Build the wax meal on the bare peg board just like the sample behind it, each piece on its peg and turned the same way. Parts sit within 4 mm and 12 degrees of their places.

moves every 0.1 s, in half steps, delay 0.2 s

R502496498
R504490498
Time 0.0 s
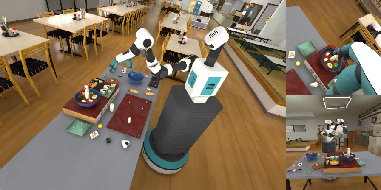C540 R488602414500600500401500484096t515488623i521606624m504606625r487607622l472604602e551612456

R506474500e502476502
R506456500500500502500e506458504
R504444500e508442506
R504454498e508448506
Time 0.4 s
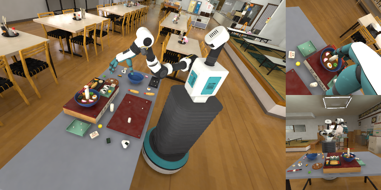C540 R489597414500600500401500484096t515488623i521606624m504606625r487607622l472604602e551608456

R500466498e506458506
R498484498500500498500
hold
hold
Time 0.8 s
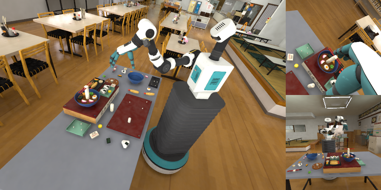C540 R489590414500600500401500484096t515488623i521606624m504606625r487607622l472604602e552599457

hold
hold
hold
R504496498 B501501502
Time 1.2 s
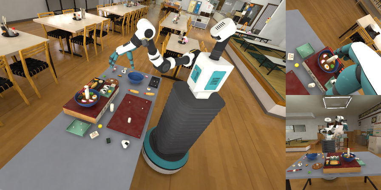C540 R488590414501600500401501484096t515488623i521606624m504606625r487607622l472604602e552599457

B505506512
B511515528
B517525544
B522532557
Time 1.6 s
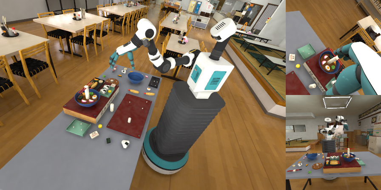C540 R489590407501600499402500481096t515488623i521606624m504606625r487607622l472604602e551599451

B526537566
B528541573
B528542574
B526540571
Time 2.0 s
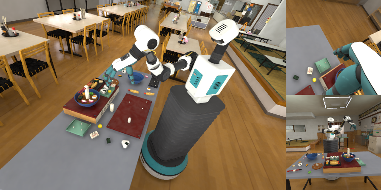C540 R492591369501600500406501466096t515488623i521606624m504606625r487607622l472604602e547599429

B523535564
B519528551
B515521538
B509512521
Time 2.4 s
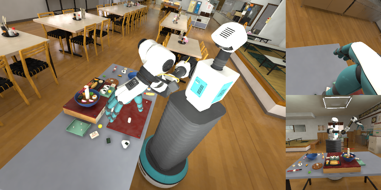C540 R504591326501600501414501449096t515488623i521606624m504606625r487607622l472604602e547599394

B505505511
B508504514
B517508528
B526514544
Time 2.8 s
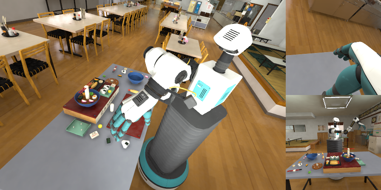C540 R510590313500600500418500443096t515488623i521606624m504606625r487607622l472604602e548600379

B533519556
B539522566
B542524572
B543525573
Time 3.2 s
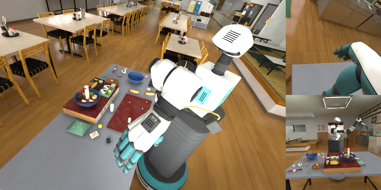C540 R518590288501600500426501433096t515488623i521606624m504606625r487607622l472604602e548599363

B541524569
B537521564
B531518554
B524513541
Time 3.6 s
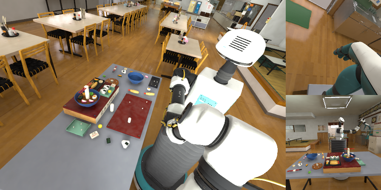C540 R538591251501600501441501419096t515488623i521606624m504606625r487607622l472604602e552599330

B515508525
hold
hold
hold
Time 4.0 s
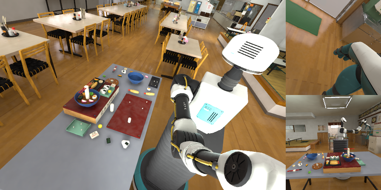C540 R552591233500600501450501414096t515488623i521606624m504606625r487607622l472604602e558599312

hold
hold
hold
hold
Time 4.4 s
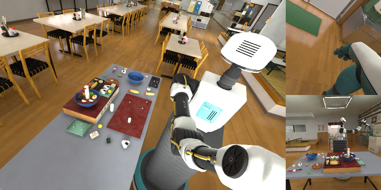C540 R551590235501600500450501414096t515488623i521606624m504606625r487607622l472604602e558599311

hold
hold
hold
hold
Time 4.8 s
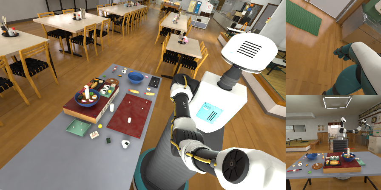C540 R551590234501600500450501414096t515488623i521606624m504606625r487607622l472604602e558599311

R500498500
R494500498498502502500
R484504493496504502500
R473510489494508504500
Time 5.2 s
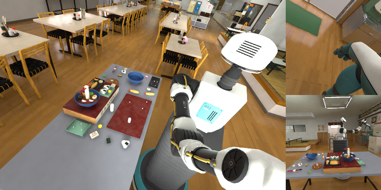C540 R551590234501600500449501414096t515488623i521606624m504606625r487607622l472604602e558599311

R461518484492512504500
R449524479488514505500
R435528477485516509500
R423532476483518511500
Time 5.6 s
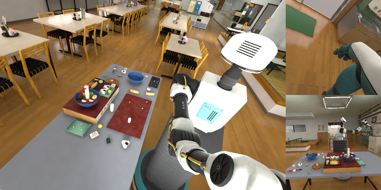C540 R544594231498600496444496417096t515488623i521606624m504606625r487607622l472604602e556601312

R413536477483520513500
R403540481481520517500
R393544482479522521500
R388546488479522523500
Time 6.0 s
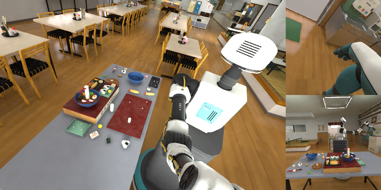C540 R524602226487598484434480427096t515488623i521606624m504606625r487607622l472604602e551610314

R384548494479522525500
R380550502478520529500
R379552510478518533500
R381552518480514537500
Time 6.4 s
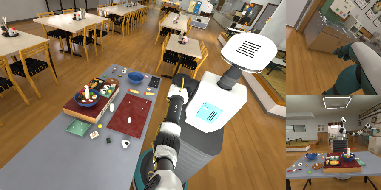C540 R500612224468591474430459442096t515488623i521606624m504606625r487607622l472604602e545620319

R389550524482512539500
R394550531484508541500
R406548535486504543500
R416548540490498546500
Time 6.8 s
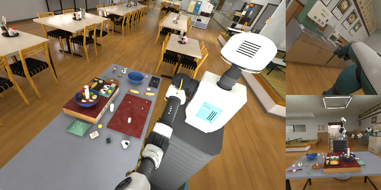C540 R475622228444576467439435454096t515488623i521606624m504606625r487607622l472604602e539633327

R432546540492492546500
R442546541496488546500
R452544544498484546500
R458544546502478544500
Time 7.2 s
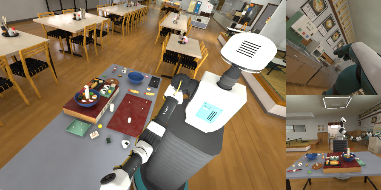C540 R459631235425553461464417456096t515488623i521606624m504606625r487607622l472604602e534645339

R459548552506476540500
R457548562510474537500
R454548572512474535500
R452546582514472533500
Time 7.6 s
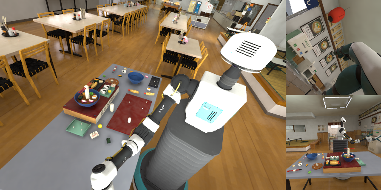C540 R450640245420533450496413450096t515488623i521606624m504606625r487607622l472604602e527652354

R458540584517472527500
R463536586519474523500
R472532583519474521500
R480528579517474519500
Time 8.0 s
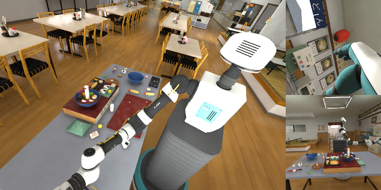C540 R442649259424524439520420443096t515488623i521606624m504606625r487607622l472604602e520654367

R484524575517476515500
R488522571517478513500
R491518566517480511500
R495516560516482509500
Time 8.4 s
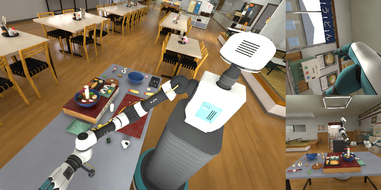C540 R437655274433524430539431439096t515488623i521606624m504606625r487607622l472604602e512651383

R497512550514484507500
R500510542512486505500
R500506532510490505500
R501502524506492502500
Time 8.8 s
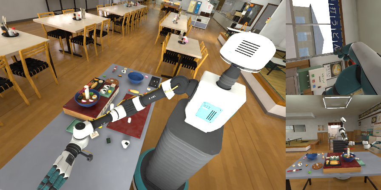C540 R436659287441528424552441438096t515488623i521606624m504606625r487607622l472604602e506647394

R501498514
R504496506502498500500
hold
hold
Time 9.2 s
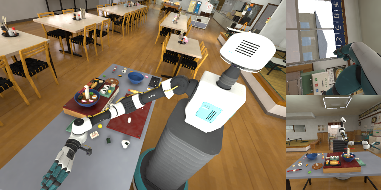C540 R436661290443530423555443438096t515488623i521606624m504606625r487607622l472604602e505646397

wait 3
R504492500
R506490500
hold
hold
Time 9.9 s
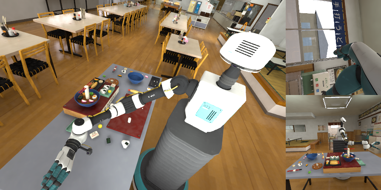C540 R436660290443530423555444438096t515488623i521606624m504606625r487607622l472604602e505646397

hold
R501500514504496498500t500511501i500489501m500488500r500488500l500491504
R502504530510492495500
R499510552520486491500t500513501i500487501m500488500r500489500l500493504
R500514568527482489500t500512500i500489500m500488500r500489500l501494503
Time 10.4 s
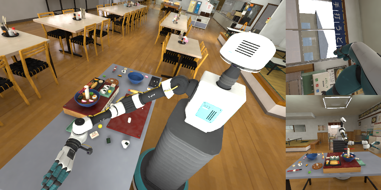C540 R437660290444531423555444438096t515490624i521603625m504604625r488604622l472603603e505645398

R497518588537476488500t500512500i500488500m500488500r500488500l501483503
R499524602543472486500t500512500i500490500m500488500r500488500l501482502
R496526612549468489500t500511500i500489500m500488500r500488500l500488501
R496528612549468491500t500511500i500488500m500488500r500488500l500490500
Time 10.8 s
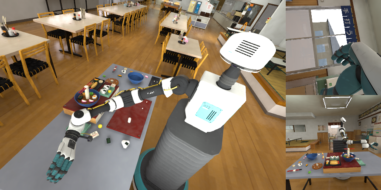C540 R436664303456548424559451436065t515507624i521586626m504587625r488588622l473590609e502640406

R498528610550468493500t500509500i500488500m500488500r500488500l500495500
R500530610552468495500t500509500i500494500m500495500r500495500
R500530608552468499500t500503500i500494500m500495500r500495500l500496500
R500530608550468503500t500503500m500497500r500497500
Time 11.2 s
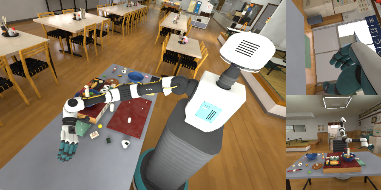C540 R436672326475573436570468436038t515519625i521572626m504572625r488573622l473573609e497631409

R502532608550468507500t500502499i500497499m500499499
R504532606550468509500t501513497i500493498m500496499
R506532606549468513500t500504499i500498499m500499499r500499500
R507532604549468517500t501510498i500495499m500496500
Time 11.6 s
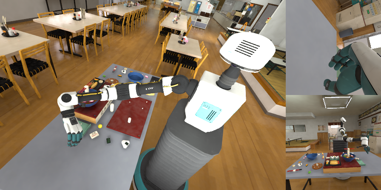C540 R436680352486592464585493447027t515525624i521566625m504568625r488568622l473570609e495628403

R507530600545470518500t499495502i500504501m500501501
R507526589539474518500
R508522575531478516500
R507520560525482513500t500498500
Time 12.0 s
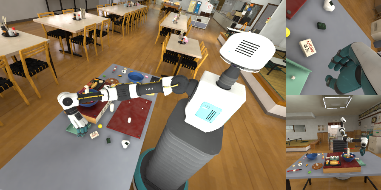C540 R436687371481598488593514465016t516533623i521562624m504565625r488567622l473569609e496629406

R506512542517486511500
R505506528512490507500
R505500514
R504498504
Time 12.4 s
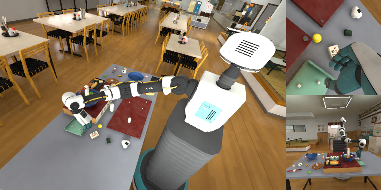C540 R436691384472596504594528482024t515527624i521567625m504567625r488567622l473569609e498631414

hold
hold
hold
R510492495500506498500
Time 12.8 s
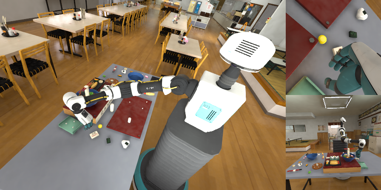C540 R436692386472596505594529483024t515527624i521567625m504567625r488567622l473569609e498631414

R517486491498510494500
R525478485497518488500
R529474479495524484500
R538468472493532478500
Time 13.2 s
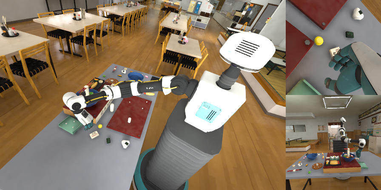C540 R438690384476597505594525477024t515527624i521567625m504567625r488567622l473569609e498630415

R542466470491534476500
R539466474491532478500
R535472478491528482500
R529478481493522488500
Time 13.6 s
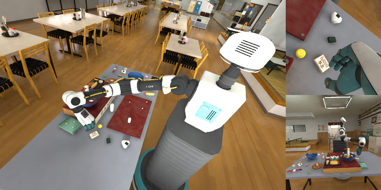C540 R446685378492600504589509456024t515527624i521567625m504567625r488567622l473569609e497626418

R521484489495514490500
R512488495496508494500
hold
hold
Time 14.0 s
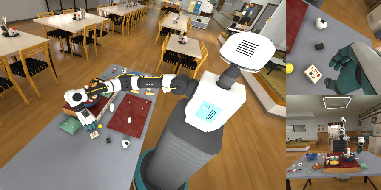C540 R450682375500600501584501446024t515527624i521567625m504567625r488567622l473569609e497622422

R504498500
hold
hold
hold
R504498500
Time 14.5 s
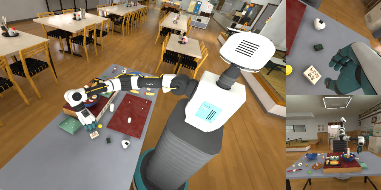C540 R450682375500600500584500445024t515527624i521567625m504567625r488567622l473569609e497622422

hold
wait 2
R498496504500498502500
R492494508502494504500
R485492513504490508500
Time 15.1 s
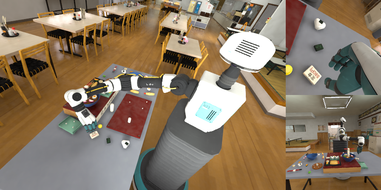C540 R450682375500600500584500446024t515527624i521567625m504567625r488567622l473569609e497622422

R479490515505488510500
R473488521507484512500
R471488522507482512500
R471488522507484512500
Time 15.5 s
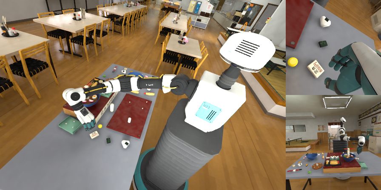C540 R446681378494600503587506451024t515527624i521567625m504567625r488567622l473569609e496623420

R475490519505486512500
R483492513503490510500
R489492511504492508500
hold
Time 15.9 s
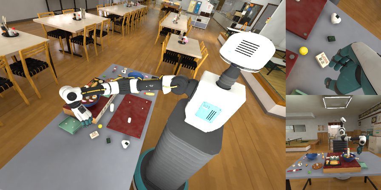C540 R439680382486599505591515462024t515527624i521567625m504567625r488567622l473569609e496625415

hold
R504496500
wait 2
B503501498
B510505493
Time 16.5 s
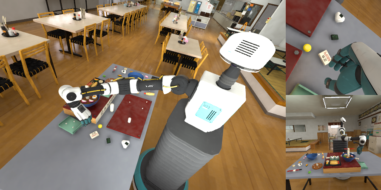C540 R438679383483598506592518464024t515527624i521567625m504567625r488567622l473569609e495625414

B521510486
B532515478
B540518473
B545520470
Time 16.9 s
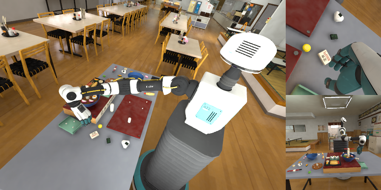C540 R438679383483598506591518462024t515527624i521567625m504567625r488567622l473569609e496625412

B546521469
B543520470
B538517473
B530513479
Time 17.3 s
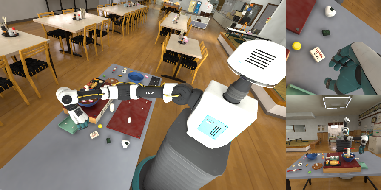C540 R436679376484598508587518454024t515527624i521567625m504567625r488567622l473569609e497625402

B520509487
hold
hold
hold
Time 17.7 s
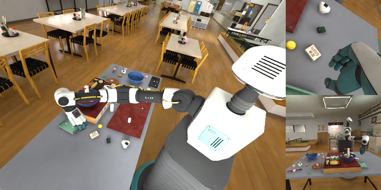C540 R435679373485598509585518450024t515527624i521567625m504567625r488567622l473569609e497625395

hold
hold
hold
hold
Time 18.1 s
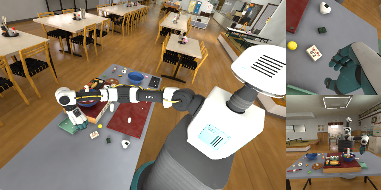C540 R435679375485598509585518450024t515527624i521567625m504567625r488567622l473569609e497625395

hold
hold
R506498500
R504510500e498514496
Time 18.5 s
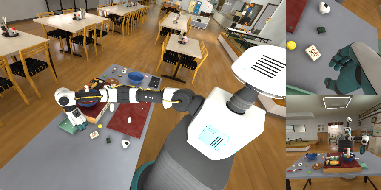C540 R435679374485598509585518450024t515527624i521567625m504567625r488567622l473569609e497625395

R504526500e496530498
R504544498e496544500
R504546498e496546502
R504542500500500500500e496540504
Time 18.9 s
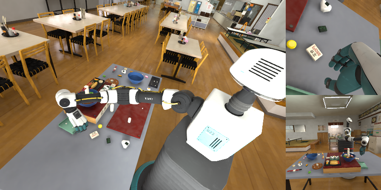C540 R435685374485598509585518450024t515527624i521567625m504567625r488567622l473569609e497629395

R504526500e496530508
hold
hold
hold
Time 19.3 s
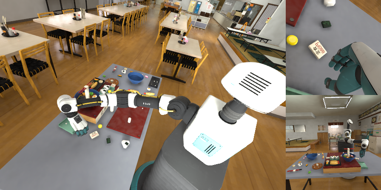C540 R435692374485598509585518450024t515527624i521567625m504567625r488567622l473569609e497635397

hold
hold
hold
R500498504500498502500
R495500510502494504500
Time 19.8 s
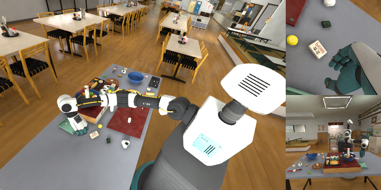C540 R435691374485598509585518450024t515527624i521567625m504567625r488567622l473569609e497635397

R489502515504490508500
R483506521505486510500
R474512529505484512500
R472518535507480514500
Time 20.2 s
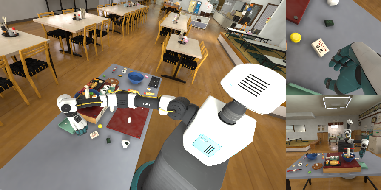C540 R434692376482598510586520453024t515527624i521567625m504567625r488567622l473569609e496636396

R474526533507480514500
R478532529505484514500
R487536517503490510500
R496532508
